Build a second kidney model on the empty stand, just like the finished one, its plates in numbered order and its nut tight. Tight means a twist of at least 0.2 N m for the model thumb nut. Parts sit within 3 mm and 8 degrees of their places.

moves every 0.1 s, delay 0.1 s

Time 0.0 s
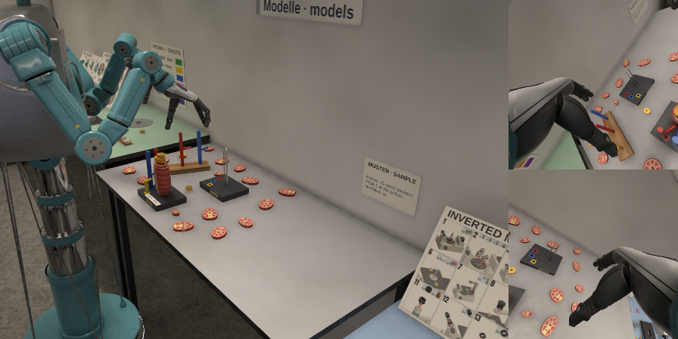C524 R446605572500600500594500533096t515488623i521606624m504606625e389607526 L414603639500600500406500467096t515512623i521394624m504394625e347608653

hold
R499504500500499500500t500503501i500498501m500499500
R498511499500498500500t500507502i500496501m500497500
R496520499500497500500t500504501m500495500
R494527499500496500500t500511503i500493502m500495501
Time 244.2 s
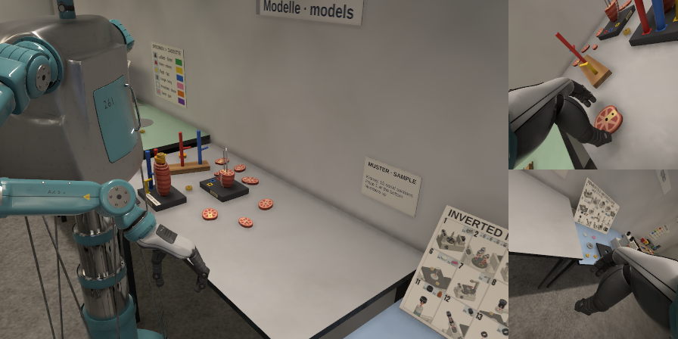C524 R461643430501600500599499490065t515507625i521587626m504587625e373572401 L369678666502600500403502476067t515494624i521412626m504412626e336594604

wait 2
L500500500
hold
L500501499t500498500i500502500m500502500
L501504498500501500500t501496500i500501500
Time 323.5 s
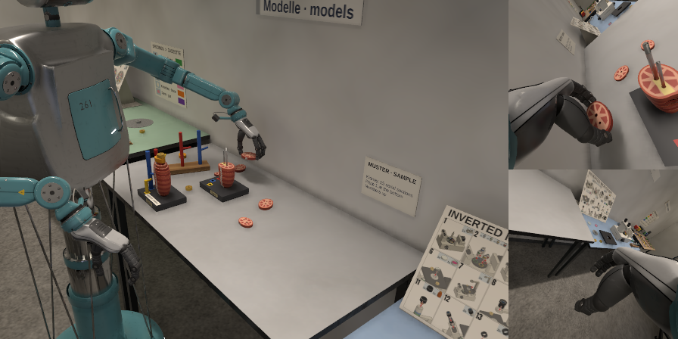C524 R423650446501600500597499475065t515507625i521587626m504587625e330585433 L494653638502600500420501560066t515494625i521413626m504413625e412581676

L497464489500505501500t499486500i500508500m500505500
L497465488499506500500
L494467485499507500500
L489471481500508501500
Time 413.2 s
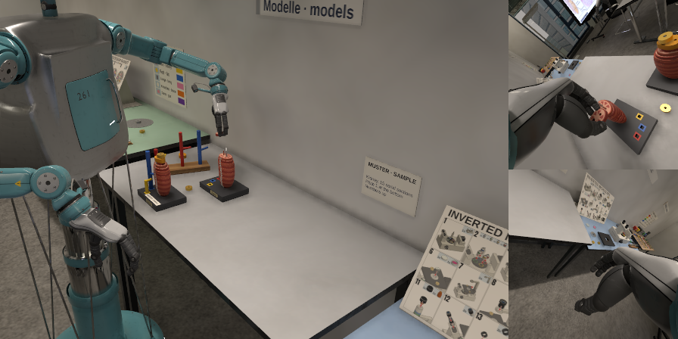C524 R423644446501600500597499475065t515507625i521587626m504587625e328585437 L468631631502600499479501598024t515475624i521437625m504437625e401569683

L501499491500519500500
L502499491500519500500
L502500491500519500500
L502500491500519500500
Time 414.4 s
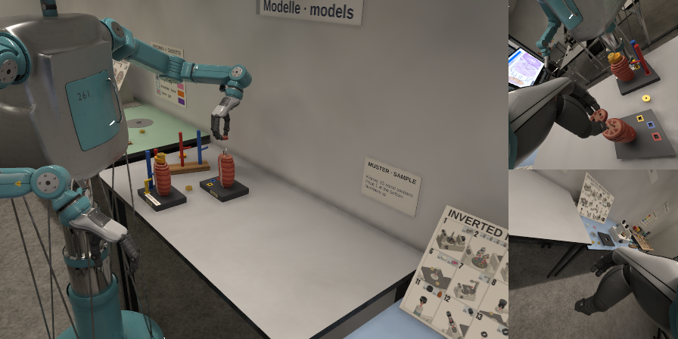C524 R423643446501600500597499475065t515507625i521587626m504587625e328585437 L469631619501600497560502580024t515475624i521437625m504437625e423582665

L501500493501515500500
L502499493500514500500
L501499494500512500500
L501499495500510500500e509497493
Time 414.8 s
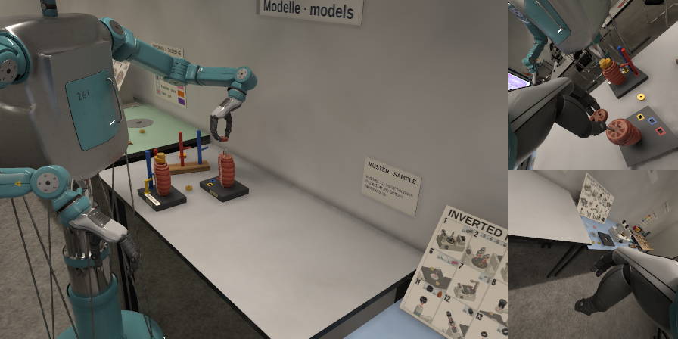C524 R423644446501600500597499475065t515507625i521587626m504587625e328585437 L470630616500600497575502566024t515475624i521437625m504437625e427583659

L501500496500508500500e508495495
L501500497500507500500e507495496
L501500497500505500500e505496498
L500500499500503500500e504496500
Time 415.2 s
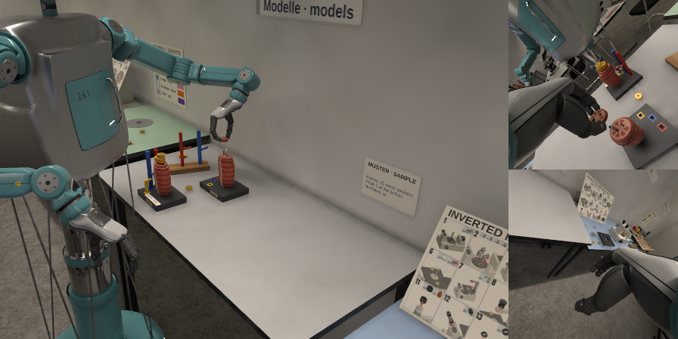C524 R423644446501600500597499475065t515507625i521587626m504587625e328585437 L470630615500600497582502557024t515475624i521437625m504437625e430581657

L500500500500502500500e502497501
hold
hold
hold
L501502503
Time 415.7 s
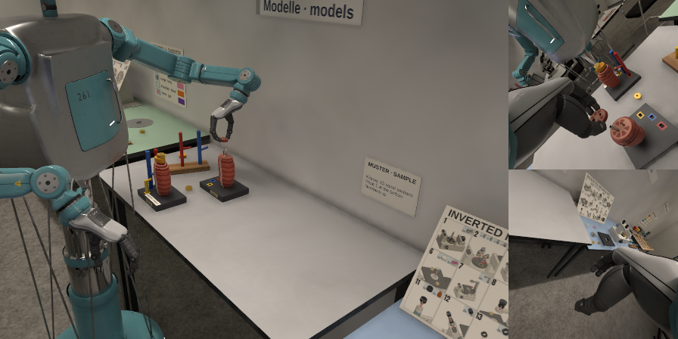C524 R423644446501600500597499475065t515507625i521587626m504587625e328585437 L470630615500600497583502556024t515475624i521437625m504437625e431580658

L502505506501499500500
L502508508
L502510508501499500500
L502510506
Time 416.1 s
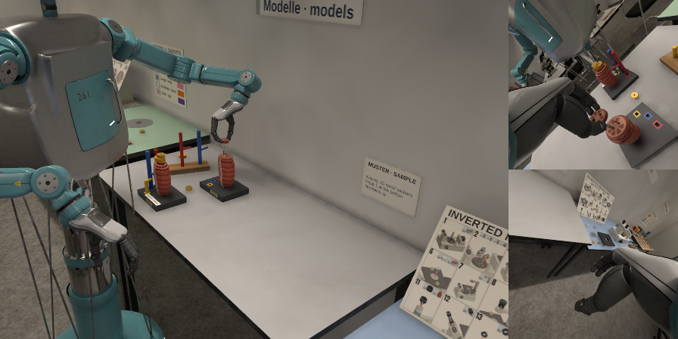C524 R423644446501600500597499475065t515507625i521587626m504587625e328585437 L471633618500600498582501557024t515475624i521437625m504437625e431580658

L501509503501500500500
L501507501
L500504500
L500502500
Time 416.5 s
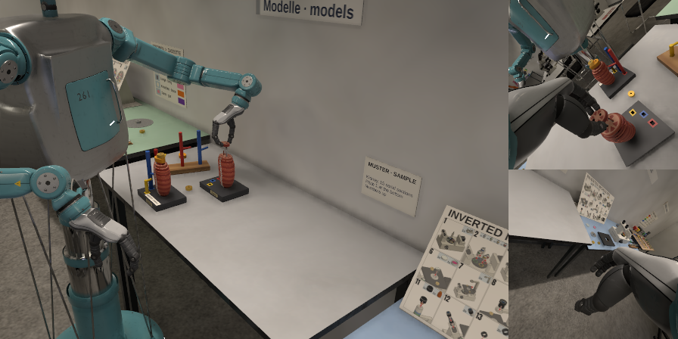C524 R423644446501600500597499475065t515507625i521587626m504587625e328585437 L471636618499600499582501557024t515475624i521437625m504437625e431581657

hold
L500501500
hold
hold
Lt500486497m501505499
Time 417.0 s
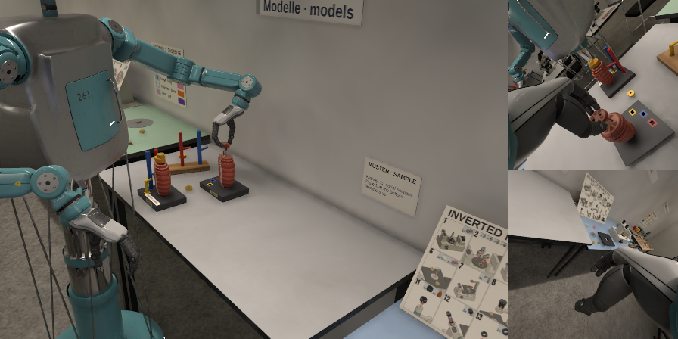C524 R423644446501600500597499475065t515507625i521587626m504587625e328585437 L471637618500600499582501557024t515475624i521437625m504437625e431581657

hold
hold
L499500500501499500500
hold
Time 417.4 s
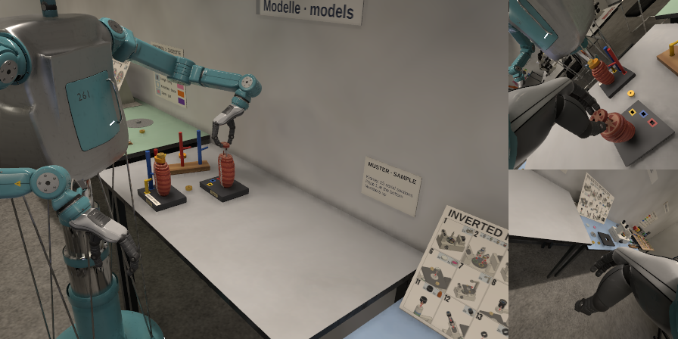C524 R423644446501600500597499475065t515507625i521587626m504587625e328585437 L471637618500600500582501557024t514475624i521437625m505436626e431581657

L500501500
L500502500
L500502500
L500502500
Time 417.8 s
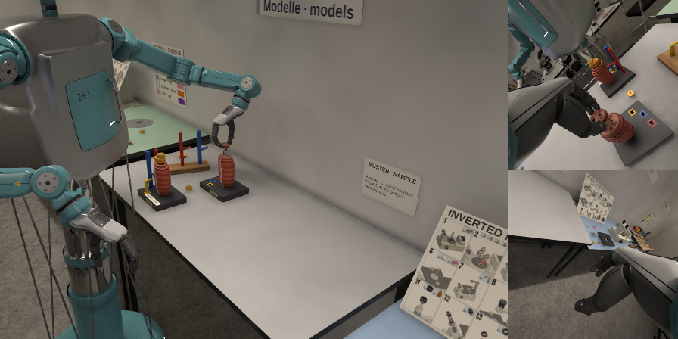C524 R423644446501600500597499475065t515507625i521587626m504587625e328585437 L471637618500600500582500558024t514475624i521437625m505436626e431581657

L500503500
hold
L500502500
hold
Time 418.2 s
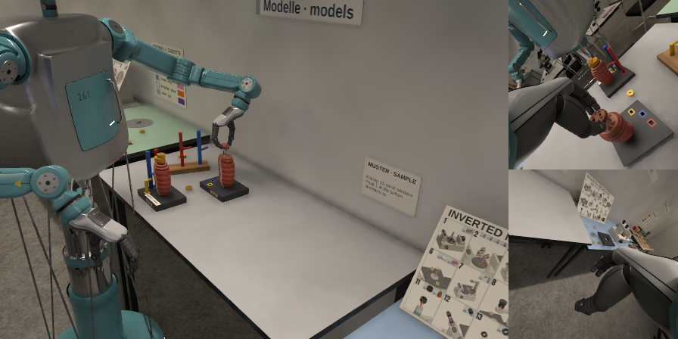C524 R423644446501600500597499475065t515507625i521587626m504587625e328585437 L471638618500600500582500558024t514475624i521437625m505436626e431582657

hold
hold
L500501500499499501500
L500503500498498501500
L500505500
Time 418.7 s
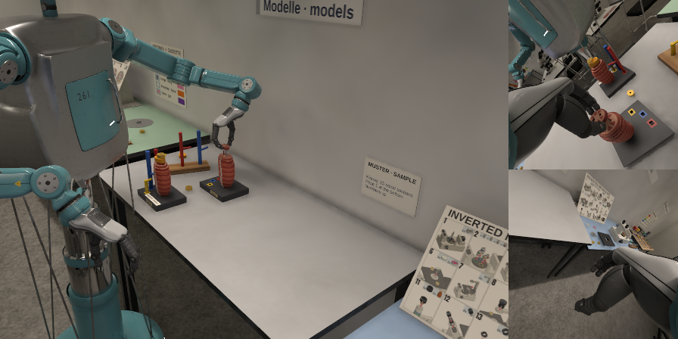C524 R423644446501600500597499475065t515507625i521587626m504587625e328585437 L471639618499600499581502559024t514475624i521437625m505436626e430582656

L500505500
L500504500
Lt502486497
L500501500
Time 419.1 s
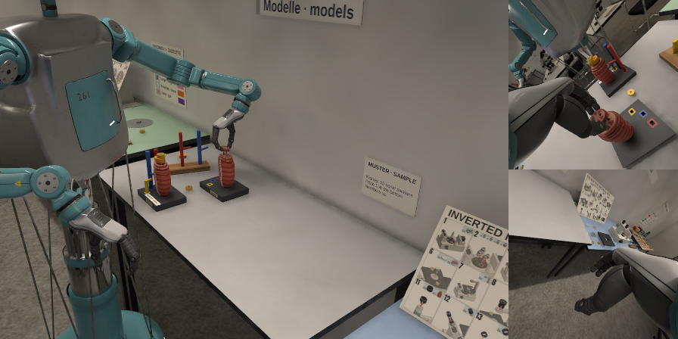C524 R423644446501600500597499475065t515507625i521587626m504587625e328585437 L471641618499600498581502559024t514475624i521437625m505436626e430583656

L500501500
hold
hold
hold
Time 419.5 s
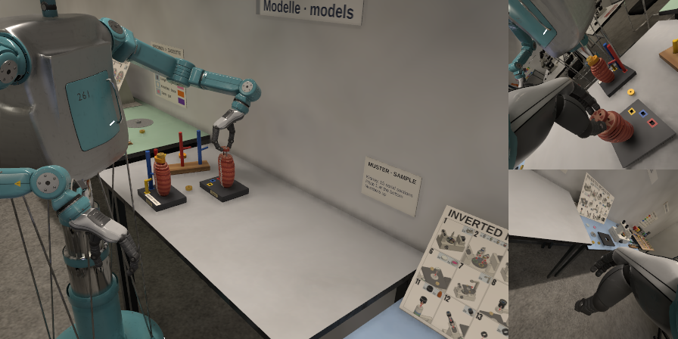C524 R423644446501600500597499475065t515507625i521587626m504587625e328585437 L471641618499600498581502559024t515475624i521437625m505436626e430583656

L500501500500501500500
hold
L500502500
hold
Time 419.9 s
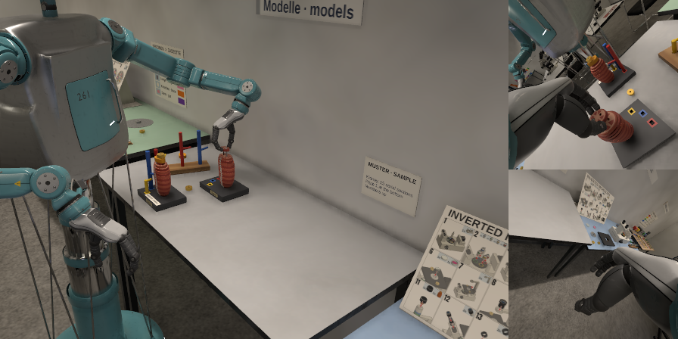C524 R423644446501600500597499475065t515507625i521587626m504587625e328585437 L471641618499600498581502558024t515475625i521437625m505436625e430583656

L500503500
hold
L500501500
L500502500
